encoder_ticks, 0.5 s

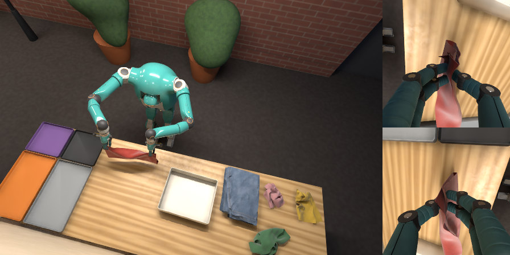R joints 99 46 -56 71 -105 98 36, 634 -164 1046, 25 -4 -97, -96 -15 -24, 0, tips 0 -11 147, 12 7 148, -12 6 148. L joints 89 47 -51 85 -105 99 60, 582 148 992, 19 -2 -98, 98 12 18, 0, tips 0 15 145, 12 -4 146, -12 -1 146. Torso joints 455. Base. Camera 1114 493 2483, -48 -6 -87, -22 97 5
3179,2568,1415,2861,848,3163,2455,0,0,-11,147,12,7,148,-12,6,148,3065,2587,1472,3019,852,3175,2726,0,0,15,145,12,-4,146,-12,-1,146,455,0,0,2048

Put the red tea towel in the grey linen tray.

3221,2532,1364,2768,776,3084,2217,0,0,8,137,12,-7,141,-12,-9,140,3058,2597,1492,3146,867,3188,3002,0,0,-9,132,12,15,135,-12,18,135,456,0,0,2048
